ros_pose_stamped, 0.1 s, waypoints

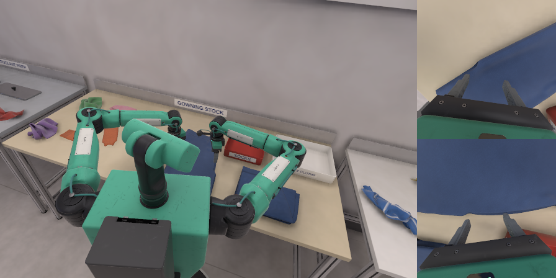R 574 -191 73, 0 0 -100, 99 14 0, 77. L 587 29 78, 0 0 -100, 61 -79 0, 78. Base. Camera -330 -134 901, 78 -1 -62, 4 -100 7
right_pose: {position: {x: 0.5744, y: -0.1908, z: 0.0726}, orientation: {x: -0.654, y: -0.756, z: -0.002, w: 0.000}}
right_gripper: {position: 0.0767}
left_pose: {position: {x: 0.5869, y: 0.0291, z: 0.0777}, orientation: {x: 0.947, y: 0.320, z: 0.001, w: 0.000}}
left_gripper: {position: 0.0779}
base: {forward: 0.0000, left: 0.0000, turn_left: 0.000}

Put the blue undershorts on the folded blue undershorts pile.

right_pose: {position: {x: 0.5627, y: -0.1838, z: 0.0662}, orientation: {x: -0.707, y: -0.707, z: -0.003, w: 0.001}}
right_gripper: {position: 0.0782}
left_pose: {position: {x: 0.5904, y: 0.0288, z: 0.0707}, orientation: {x: 0.906, y: 0.422, z: 0.001, w: 0.003}}
left_gripper: {position: 0.0795}
base: {forward: 0.0001, left: 0.0000, turn_left: 0.000}
